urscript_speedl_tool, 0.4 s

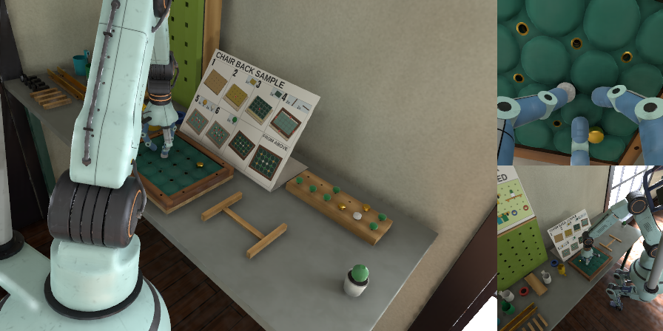R -185 619 900, 1 100 0, -53 1 85, 28, tips 0 -22 146, 19 11 147, -19 11 146. Base. Camera 678, 7 59 81, 99 -12 0

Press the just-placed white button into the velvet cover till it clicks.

speedl(in_tool([-0.007, -0.008, -0.057, 0.00, 0.00, 0.00]), a=5)
rq_move(205)
set_thumb([0.000, 0.000, 0.000])
set_index([0.000, 0.000, 0.000])
set_middle([0.000, 0.000, 0.000])
set_base([0.000, 0.000, 0.000])
